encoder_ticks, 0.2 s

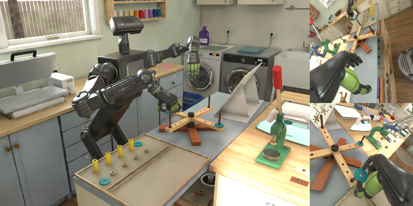R joints 68 61 -50 111 83 -75 25, 476 -217 156, -8 17 -98, 91 42 0, 23, tips 16 20 106, 17 73 108, 6 45 64, -10 42 58, -21 41 52. L joints 102 91 -76 125 121 -77 -24, 317 290 205, -1 0 -100, -46 89 0, 72, tips 15 -3 124, 21 -90 125, 4 -90 126, -12 -91 121, -28 -93 108. Torso joints 405. Base. Camera 1088 -1209 663, -54 76 -36, 82 57 -2
2820,2741,1482,3315,2988,1196,2328,23,16,20,106,17,73,108,6,45,64,-10,42,58,-21,41,52,3206,3082,1183,3469,3424,1167,1772,72,15,-3,124,21,-90,125,4,-90,126,-12,-91,121,-28,-93,108,405,0,0,2048

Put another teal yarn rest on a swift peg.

2815,2740,1487,3313,3004,1201,2333,8,17,23,105,17,68,106,6,45,64,-10,42,58,-21,41,52,3206,3082,1183,3469,3424,1167,1772,72,15,-3,125,21,-90,126,4,-90,125,-12,-91,121,-28,-93,108,405,0,0,2048
